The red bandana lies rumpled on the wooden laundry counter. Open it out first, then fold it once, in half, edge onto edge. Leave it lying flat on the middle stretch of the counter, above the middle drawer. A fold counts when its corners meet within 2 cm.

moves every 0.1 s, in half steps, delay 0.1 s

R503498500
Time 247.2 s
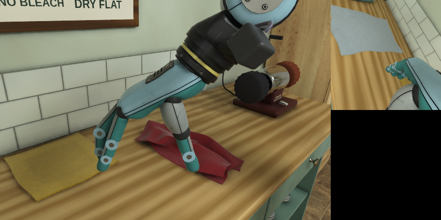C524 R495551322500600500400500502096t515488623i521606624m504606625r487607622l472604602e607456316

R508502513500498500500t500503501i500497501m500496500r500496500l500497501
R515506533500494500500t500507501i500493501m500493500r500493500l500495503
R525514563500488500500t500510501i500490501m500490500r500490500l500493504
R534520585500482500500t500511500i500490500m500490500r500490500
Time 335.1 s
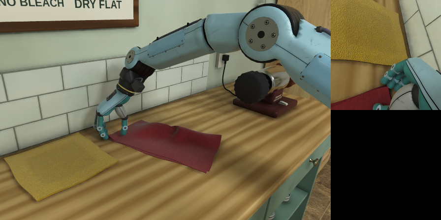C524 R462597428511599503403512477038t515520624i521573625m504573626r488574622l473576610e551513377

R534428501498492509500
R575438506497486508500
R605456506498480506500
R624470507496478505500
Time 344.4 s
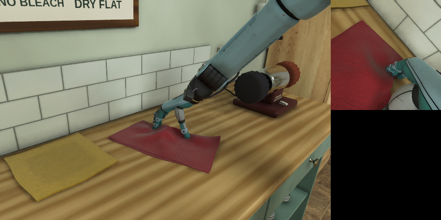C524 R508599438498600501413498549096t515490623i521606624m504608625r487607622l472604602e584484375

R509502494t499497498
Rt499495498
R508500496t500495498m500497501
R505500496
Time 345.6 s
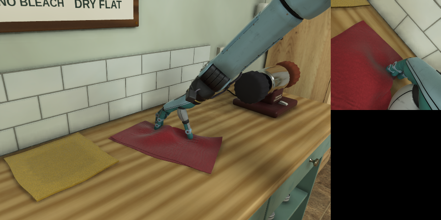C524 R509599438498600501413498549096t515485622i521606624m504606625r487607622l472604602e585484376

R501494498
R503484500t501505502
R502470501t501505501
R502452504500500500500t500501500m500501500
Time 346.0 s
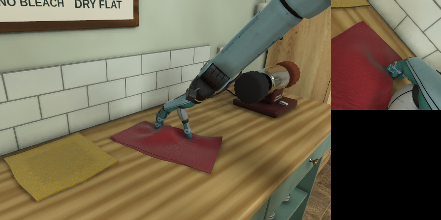C524 R509598438498600501413498549096t515490624i521606624m504604626r487607622l472604602e585484375

R502444504500500497500t500498500m500502500
R502446504m500503499
R500456503
R502474501
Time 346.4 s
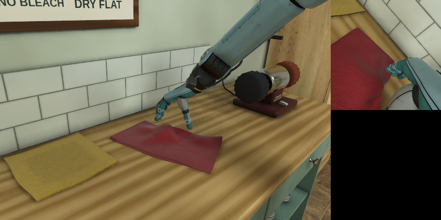C524 R509589439500600501413499549096t515489623i521606624m504606625r487607622l472604602e582480368

hold
hold
R501496498
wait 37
Rt500499500i500501500
Rt500494498i500507497m500504499r500501499
Rt499486493i500514492m500512494r500508495l499504498
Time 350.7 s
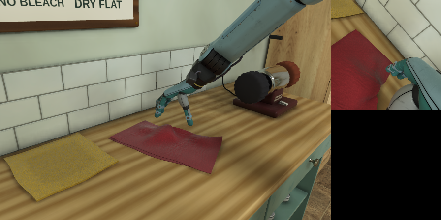C524 R509588439500600501413499549096t515488623i521606624m504607625r487607622l472604602e582479367

Rt501481487i500521485m500515490r500512492l498511492
Rt500483487i500517487m500515488r500519486l499514488
Rt501489490i500511489m500509492r500513490l499514487
Rt497495495m500509493r500508494
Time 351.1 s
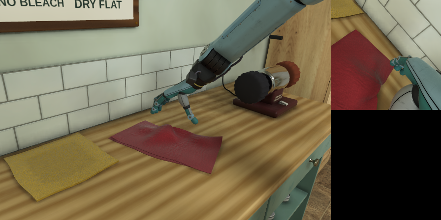C524 R509588439500600501413499549096t516469611i521625612m504622615r487620613l471614595e582479367

Rt498498498r500506496
Rt500499499l499504496
R501498498t501503502i500496503m500495504r500496503l501496504
R500502500500498500500t501506506i500492507m500491508r500491507l501492508
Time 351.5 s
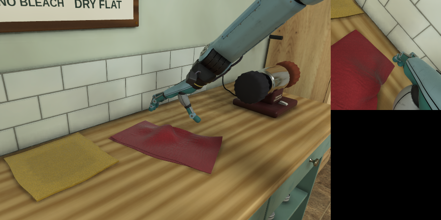C524 R509588439500600501413499549096t514464607i521630607m504630609r487630606l470621588e582479367

R500506500t500510508i500489509m500489509r500488509l501490510
R499508502500496503500t500511508i500489508m500489508r500489508l501490508
R499508502500496503500t500509506i500489507m500489507r500489507l501490507
R499508502t500506504i500489507m500489507r500489507l500491506
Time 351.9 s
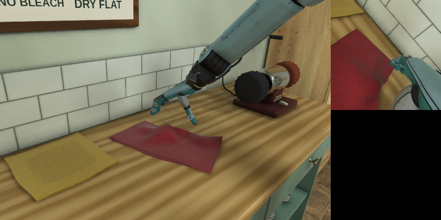C524 R509589439499600500412499548096t515473615i521619616m504619618r487618615l472611598e582480369

R498508499500496500500t500504502i500489506m500489504r500489504l500495503
R500508500500496500500t500505502i500489505m500489502r500489502
R499508502500494500500t500507504i500495503m500495501r500496501
R499506502t500508504i500498501m500497501r500497500
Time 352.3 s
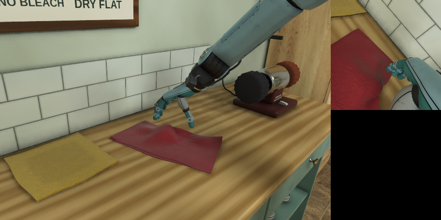C524 R508591440499600500411499546096t515481619i521605624m504604625r487604621l472602603e583481371

R497506500502496501500t500509503i500496500m500498500
R498508499502496501500t500505502
R497508500500496500500t500503501
R499508502500496500500t500503501l500496502
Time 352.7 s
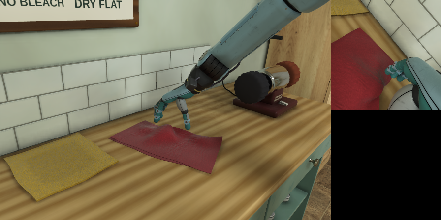C524 R508593440498600501410498543094t515491624i521599625m504600625r487600621l472603603e583483373

R500506500i500501500
hold
R501500498
Rl501499501
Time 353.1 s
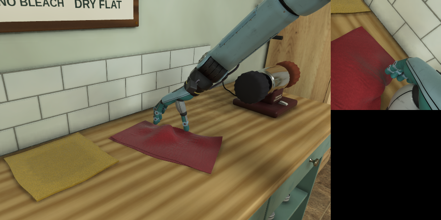C524 R508594441499600501409498542092t515493625i521600625m504600625r487600621l472599605e583484375

hold
Rl500501500
R501500498500498500500
R501508498
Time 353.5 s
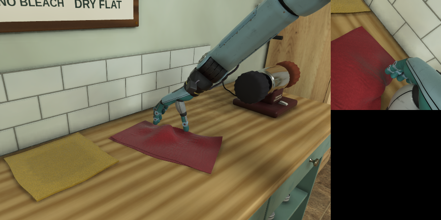C524 R507594441499600501409498542092t515494625i521600625m504600625r487600621l473599605e583484375

R501518498
R501522498
R501520498
hold
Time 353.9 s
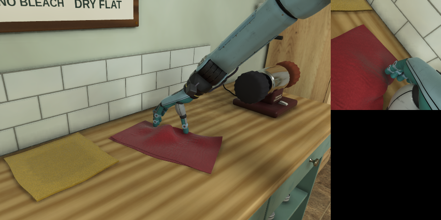C524 R507597441499600501409499541092t515494625i521600625m504600625r487600621l472599605e583485377

hold
R502498497
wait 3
R501500498t500499499
R501502498
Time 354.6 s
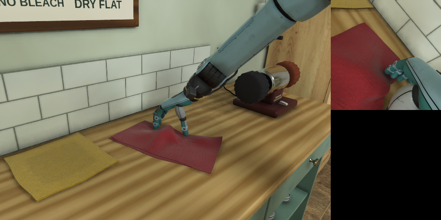C524 R507599441499600500409499541091t515494625i521600625m504600625r487600621l472599605e583486377

R501504498t501499499
hold
Rt501500500
R501504498
Rt501501501
hold
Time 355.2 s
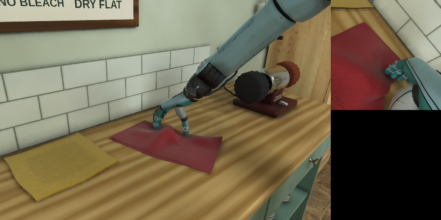C524 R507599441499600501409499541092t515493624i521600625m504600625r487600621l472599605e583486378

Rm500500501
hold
Ri500500501
hold
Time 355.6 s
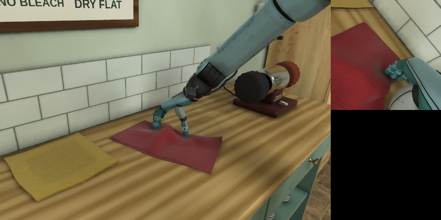C524 R507599441499600501409499541092t515493624i521600625m504600625r487600621l472599605e583486377

R505506496t501498500i500502500m500504500r500503500l500503498
R506506495t501494499i500506498m500508500r500505500l500505497
R510506493t501489496i500511495m500513497r500509498l499509494
R513508492t501484493i500513493m500516494r500511496l500509494
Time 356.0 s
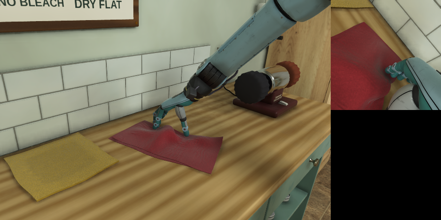C524 R508599441499600501409499541096t515491624i521604625m504604626r487605621l473601604e584486378

R513506492t501481490i500512494m500519491r500510495l499512492
R512506494t500481487i500514491m500513491r500511493l500509493
R512502494t498488490i501514488m500505495r500508494l499511491
R512504494t499499498i501508492m500499499l499507494
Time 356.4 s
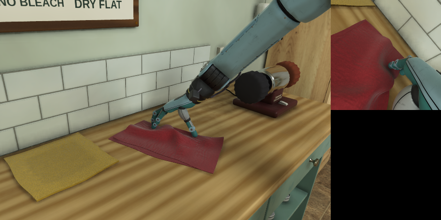C524 R510600440499600501409499541096t516470613i521618618m504623616r487618614l473612597e586486379

R512506491t501504502i500501498r500502499
R510508493t501504504i500498502
R509510494
R506512495t500501500
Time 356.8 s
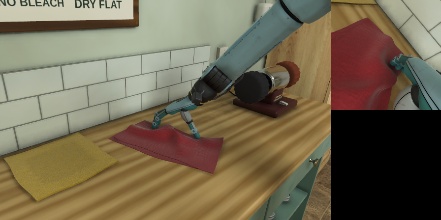C524 R511601439499600500409499541096t515471613i521622614m504622615r487622612l471618592e588486380

R506510495t500504502m500498501r500498501l500498502
Rt500508504i500497502m500496502r500495504l500495504
R502510497500498503500t500510505i500495502m500494502
Rt500508504i500497501
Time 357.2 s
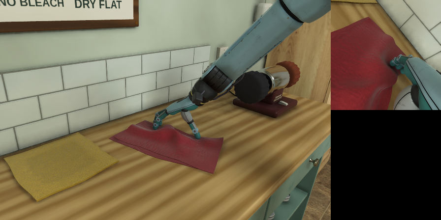C524 R512601439500600500409499541096t515473614i521620615m504623615r487619615l472614595e587486379

Rt500506503m500496502r500498501
Rt500505503
R501490498i500500501
R501474498t499504502i500501500l500500501
